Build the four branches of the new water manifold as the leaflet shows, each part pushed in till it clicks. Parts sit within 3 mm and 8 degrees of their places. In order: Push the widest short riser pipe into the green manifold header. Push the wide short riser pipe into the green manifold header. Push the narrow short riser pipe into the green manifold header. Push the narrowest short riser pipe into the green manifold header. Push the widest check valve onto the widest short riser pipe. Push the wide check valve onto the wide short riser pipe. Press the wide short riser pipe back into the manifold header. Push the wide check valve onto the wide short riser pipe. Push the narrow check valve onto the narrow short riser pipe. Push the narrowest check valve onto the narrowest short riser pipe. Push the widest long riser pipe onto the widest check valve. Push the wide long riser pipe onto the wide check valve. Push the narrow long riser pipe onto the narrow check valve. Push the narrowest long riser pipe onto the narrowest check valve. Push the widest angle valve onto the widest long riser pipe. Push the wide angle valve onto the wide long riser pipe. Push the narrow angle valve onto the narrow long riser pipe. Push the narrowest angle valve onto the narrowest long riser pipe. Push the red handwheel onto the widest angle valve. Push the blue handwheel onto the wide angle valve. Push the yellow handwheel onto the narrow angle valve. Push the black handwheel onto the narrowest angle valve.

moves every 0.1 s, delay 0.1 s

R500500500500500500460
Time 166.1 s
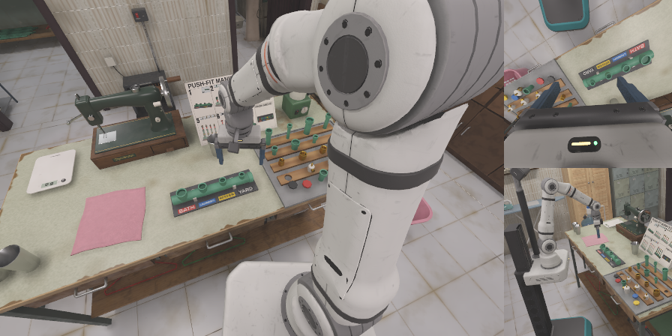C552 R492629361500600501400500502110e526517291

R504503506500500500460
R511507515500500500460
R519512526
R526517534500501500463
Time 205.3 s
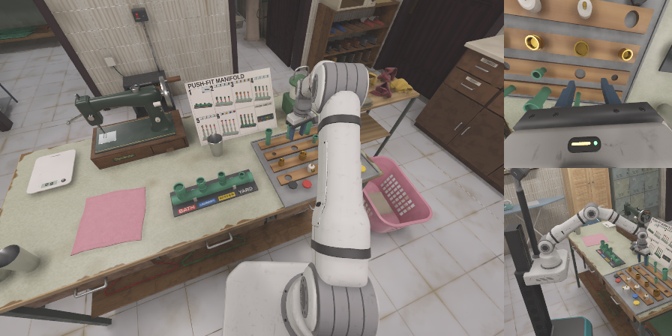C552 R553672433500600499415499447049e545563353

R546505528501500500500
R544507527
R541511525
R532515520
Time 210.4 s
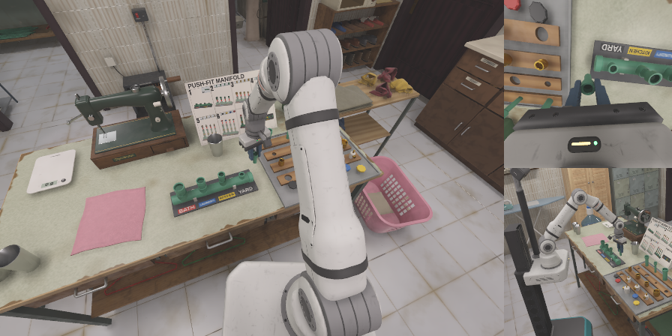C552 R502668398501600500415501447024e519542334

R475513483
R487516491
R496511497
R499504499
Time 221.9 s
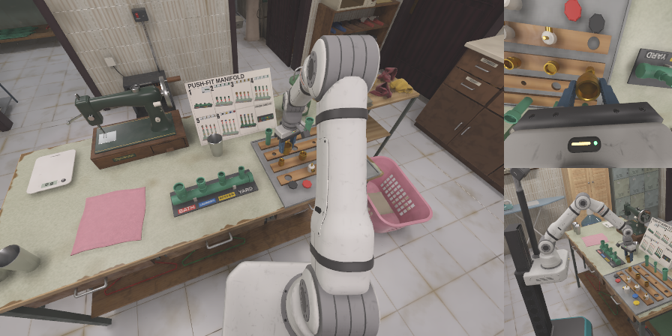C552 R535668409500600500415500447043e537546341

R449491478
R449491479
R449491479
R450492479
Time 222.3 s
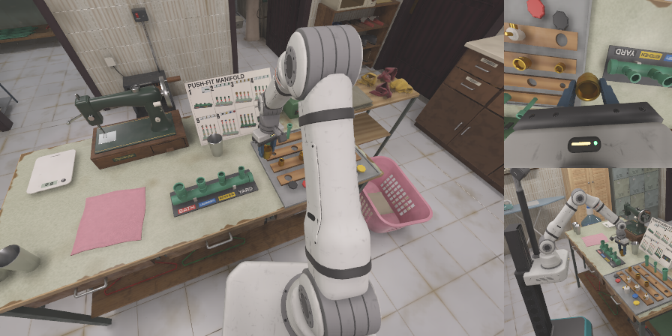C552 R513664401500600500415500447043e527541335

R450491479
R450491479
R449491480
R449491480
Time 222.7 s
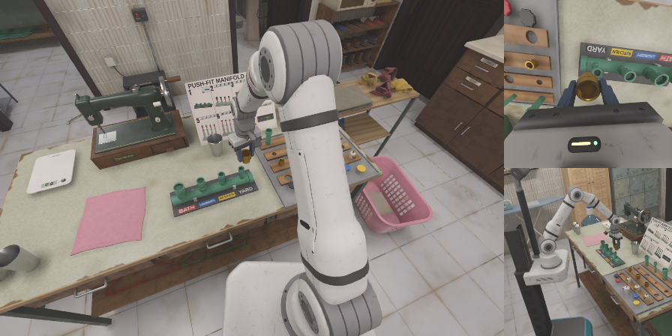C552 R492661392500600500415500447043e516538329

R449492479
R450492479
R450492479500499500500
R450492479
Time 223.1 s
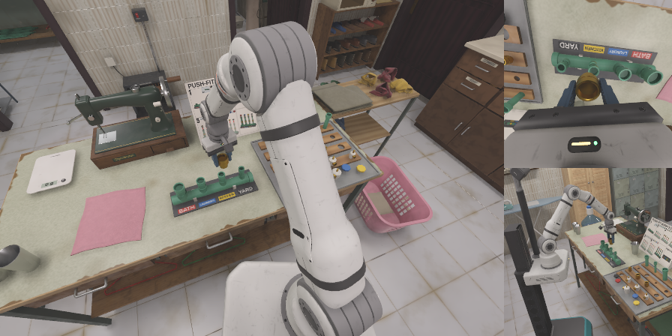C552 R471658384500600500415500447043e507537323

R449494479
R449497479
R449501479
R450504480
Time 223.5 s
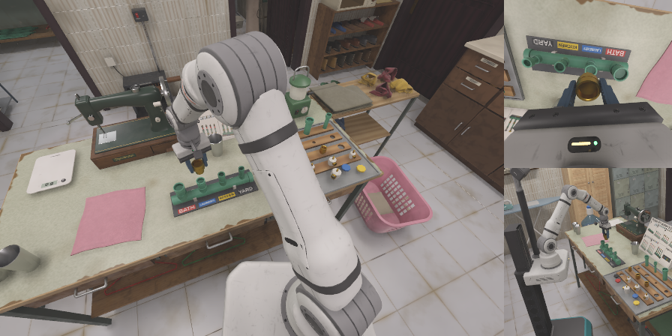C552 R450656375501600500416501446043e497538319

R456512482
R464519485
R478522491
R490520496
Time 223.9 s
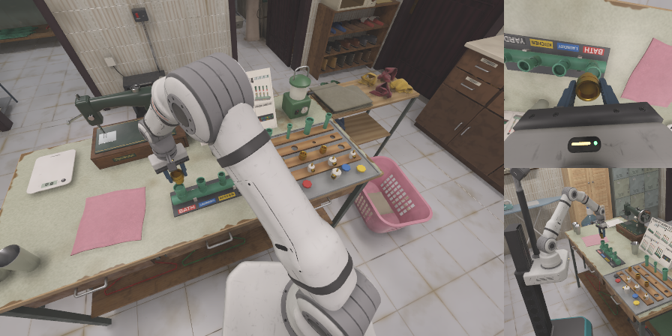C552 R432662368500600500416500446043e486544317

R498512500
R500505500
hold
hold
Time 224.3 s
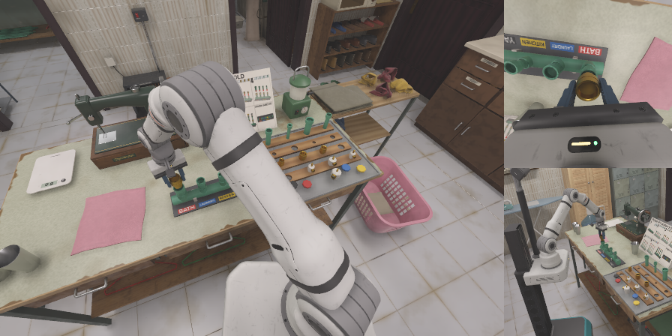C552 R431667368500600500416500446043e483548318

hold
R500501500
R500504500
R500505500
R500505500
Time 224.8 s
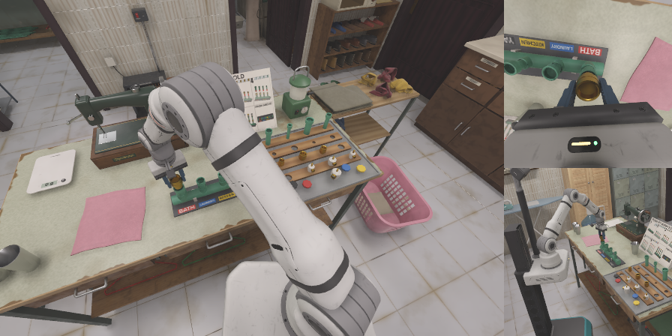C552 R431668368500600500416500446043e483548319

R500505500
R500505500
R500505500
R501505500
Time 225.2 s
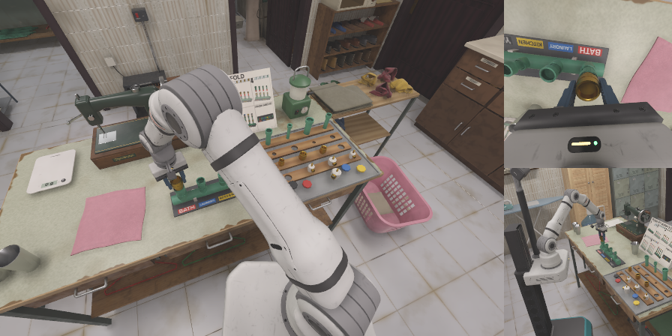C552 R431670368500600500416500446043e482549319

R501506500
R501505500
R501505500
R501505500
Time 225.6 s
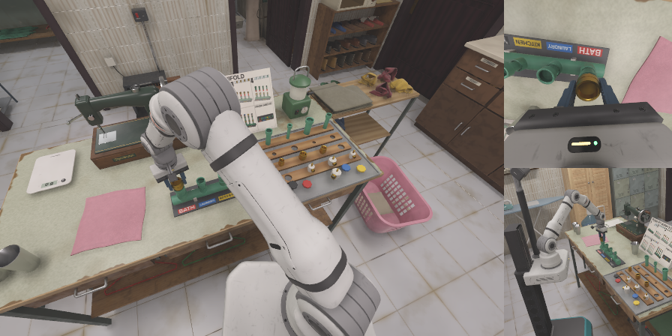C552 R431673368500600500416500446043e481550320

R501505500
R501507500
R502509500
R502511500
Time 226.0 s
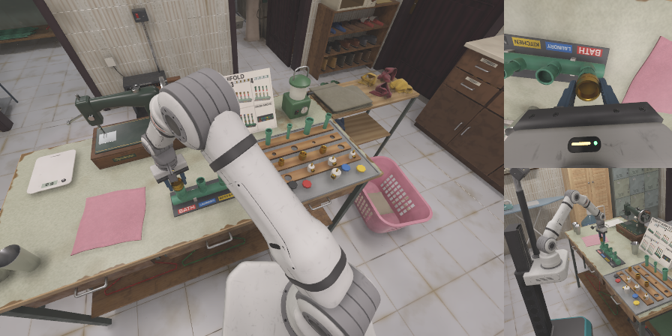C552 R430673369499600500416499446043e481551321

R501514500
R501499500
hold
hold
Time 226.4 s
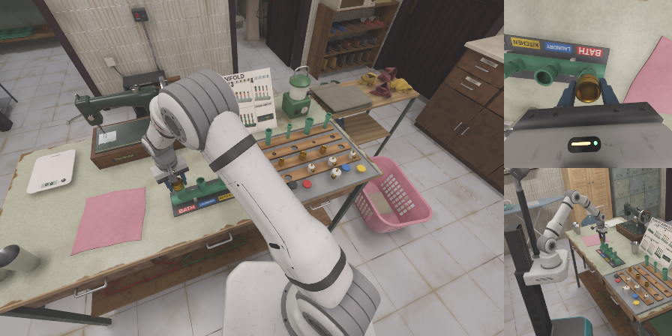C552 R431674368500600500416500446043e481551320

R501498499
hold
hold
R501492499
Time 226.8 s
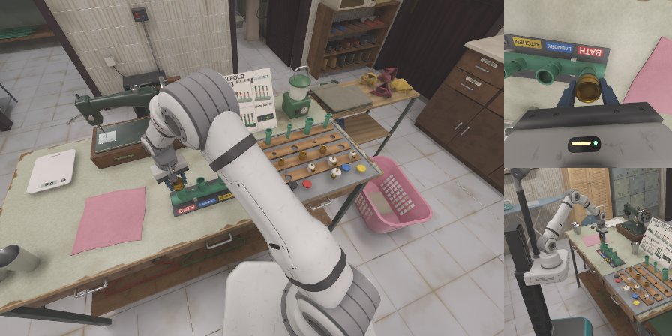C552 R431673368500600500416500446043e481551320

R501485499
R500482500
R500485500
R500491500
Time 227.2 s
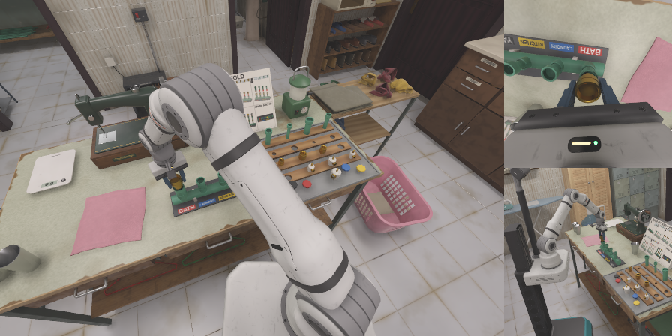C552 R431668368500600500416500446043e482549319

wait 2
R500499500
hold
R500501500
R500504500
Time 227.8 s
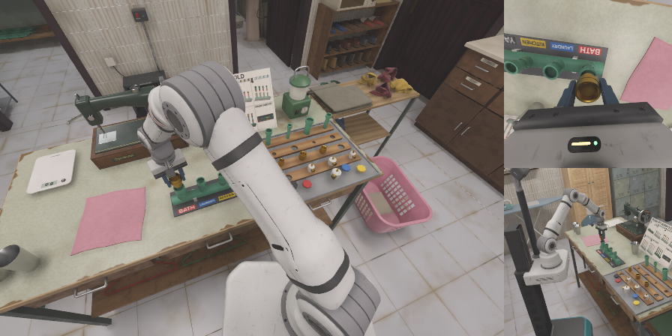C552 R431667368500600500416500446043e483548318

R500506500
R500506500
R500505500
R500505500
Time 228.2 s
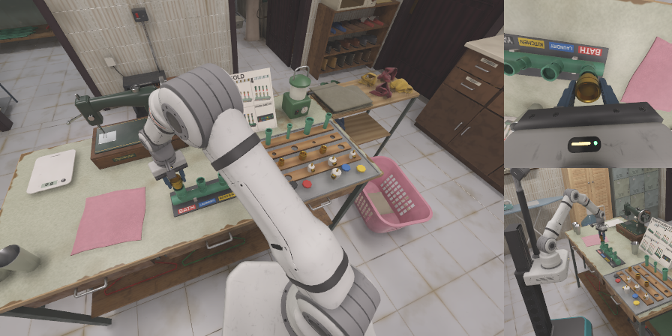C552 R431669368500600500416500446043e482549319

R500505500
R500505499
R500504499
R500504500
